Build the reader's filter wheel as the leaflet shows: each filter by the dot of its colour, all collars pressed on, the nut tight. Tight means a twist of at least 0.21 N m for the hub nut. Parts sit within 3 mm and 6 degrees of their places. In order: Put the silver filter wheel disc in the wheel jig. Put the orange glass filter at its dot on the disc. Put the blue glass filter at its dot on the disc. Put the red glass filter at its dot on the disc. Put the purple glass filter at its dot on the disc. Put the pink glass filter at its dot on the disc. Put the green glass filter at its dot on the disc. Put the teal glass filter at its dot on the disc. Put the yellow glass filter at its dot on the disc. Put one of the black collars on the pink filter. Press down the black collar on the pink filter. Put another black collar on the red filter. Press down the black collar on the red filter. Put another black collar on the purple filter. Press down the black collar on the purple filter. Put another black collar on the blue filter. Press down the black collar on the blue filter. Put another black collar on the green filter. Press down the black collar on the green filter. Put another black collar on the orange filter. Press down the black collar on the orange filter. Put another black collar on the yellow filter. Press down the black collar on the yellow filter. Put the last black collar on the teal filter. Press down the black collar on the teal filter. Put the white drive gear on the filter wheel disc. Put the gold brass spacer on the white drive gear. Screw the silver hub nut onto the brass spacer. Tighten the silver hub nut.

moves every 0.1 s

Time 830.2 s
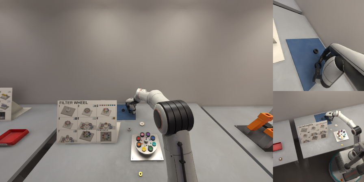C527 R486651423500600500444500583013t525543654i525590656m509564589r485560580l469560573e529551303

R522489468500515499500
R522488464500517499500
R520487462500517499500
R519487460499517499500
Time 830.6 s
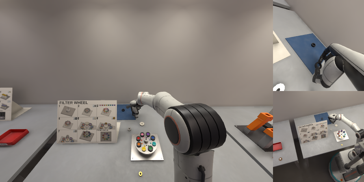C527 R494646411499600501463499593013t525543654i525590656m509564589r485560579l469560573e533543284

R515486461499517499500
R513486460499518499500
R511487459499517498500
R510487458498517498500
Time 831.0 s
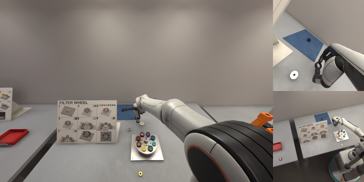C527 R500641393498600502489498599013t525543654i525590656m509564589r485560579l469560573e537538265

R509486459498518498500
R508487459498518499500
R507487458498517499500
R506487457498518499500
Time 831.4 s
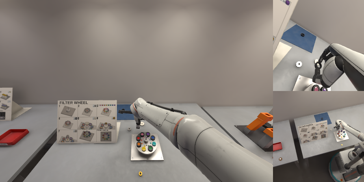C527 R504634373499600502520499598013t525543654i525590656m509564589r485560579l469560573e543539248

R505487459498518498500
R506488459498517498500
R506489458498517499500
R506492458497517499500
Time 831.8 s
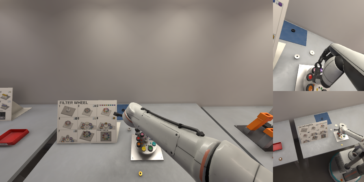C527 R507629355499600502545498589013t525543654i525590656m509564589r485560579l469560573e552541237

R507494459497518499500
R507497460498518500500
R507503464498515500500
R507510470497513499500
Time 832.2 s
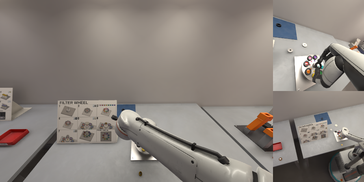C527 R510628337499600503567498575013t525543654i525590656m509564589r485560579l469560573e561545233

R506519479497510499500
R504526487497506499500
R502524494
R501518498
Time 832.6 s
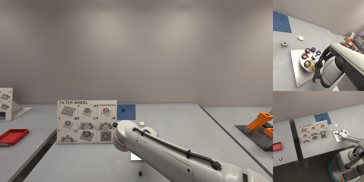C527 R512636331500600501574499567013t525543654i525590656m509564589r485560579l469560573e561544235

R500509500
hold
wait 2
R501500500
hold
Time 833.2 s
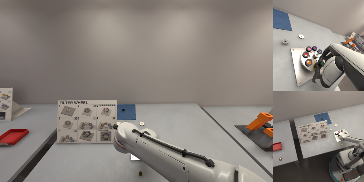C527 R512640331500600500574500568013t525543654i525590656m509564589r485560579l469560573e561544236

hold
hold
R500500500
R500500501
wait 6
R500502500
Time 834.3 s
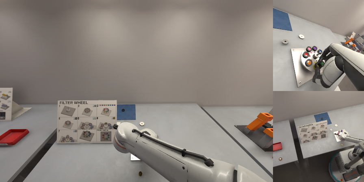C527 R512640331500600500574500568013t525543654i525590656m509564589r485560579l469560573e560543236

R499504500
R499504500
R500504500
R501504500
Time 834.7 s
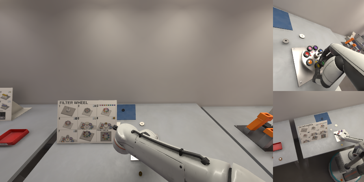C527 R511642331501600500574500568013t525543654i525590656m509564589r485560579l469560573e560543237

R501504500
hold
hold
hold
Rt500502500i500498500
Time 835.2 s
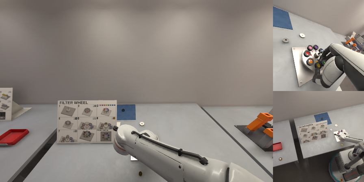C527 R511643331501600500574500568013t525543654i525590656m509564589r485560579l469560573e559543237

Rt501500500i500499500
Rt500499500i500501500
Rt500498500i500502500
Rt499498500
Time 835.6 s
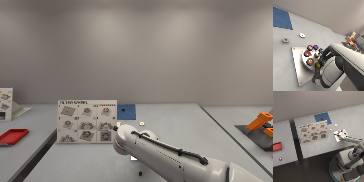C527 R511643331500600500574500568015t525541654i525592656m509564589r485560579l469560573e559543237

hold
Ri500501500m500499503r500499502l500499502
Ri500501500m500499508r501496504l500500504
Ri500501500m500497511r500498508l500498505
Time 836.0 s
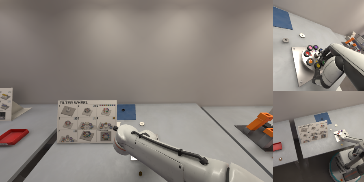C527 R511643331500600500574500568017t524540654i525593656m509563592r486559582l468559574e559543237

Rm500498510r500499506l501497508
R500499500i500501500m500500508r500500504
Rm500501505r500500503l501499503
Rm500501503r500500503l501500502
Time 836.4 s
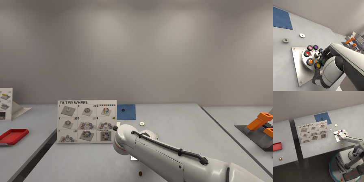C527 R511643331500600500574500568017t524540654i525594656m509562603r486557588l469556582e559543237

Rm500500502r500500503l501500502
Rr500500503
R501497500r500500503l501499502
R501492500
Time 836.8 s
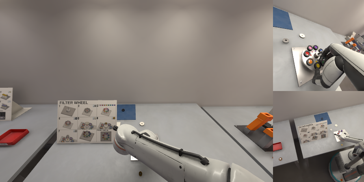C527 R511642331500600500574500568017t524540654i525594656m509561605r486557593l470555584e560543237

R501491500t500505500i500495500r500500502
R501494500
R501497500i500495500
Rt500502500i500495500
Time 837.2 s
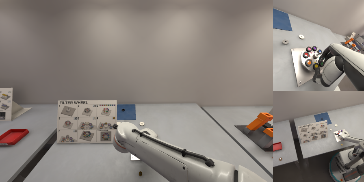C527 R511640331500600500574500568010t524544654i525589657m509561605r486557594l470555585e560543236

Ri501495500
Rt500502500i501495500
Rt500503500i501495500
R501501500t500503500i500495500
